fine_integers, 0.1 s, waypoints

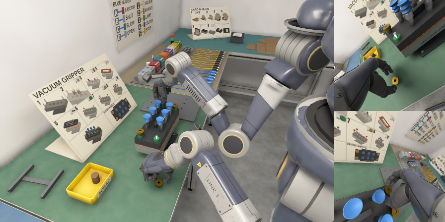R 511 -273 937, 0 0 -100, 74 -67 0, 37, tips 15 22 124, 24 73 125, 7 73 125, -10 41 63, -21 40 57. L 389 13 843, 0 0 -100, -100 0 0, 36, tips 16 -21 124, 24 -72 126, 6 -73 125, -10 -40 66, -21 -39 60. Base. Camera 194 401 1411, 32 -75 -57, -92 -40 0
51063,-27329,93657,28675,12763,24,3651,1514,2175,12385,2372,7333,12509,652,7319,12535,-958,4068,6259,-2127,3951,5697,38941,1350,84333,22218,-22187,15,3626,1556,-2147,12435,2428,-7235,12565,649,-7312,12476,-968,-3975,6602,-2147,-3929,5952,0,0,0

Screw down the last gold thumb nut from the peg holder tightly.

51131,-27325,93732,27291,15516,14,3629,1529,2128,12387,2351,7220,12499,651,7269,12529,-962,4049,6433,-2078,3944,5886,38936,1344,84343,22187,-22292,76,3660,1544,-2156,12436,2424,-7223,12564,651,-7304,12478,-968,-3984,6570,-2134,-3930,5958,6,-29,-2
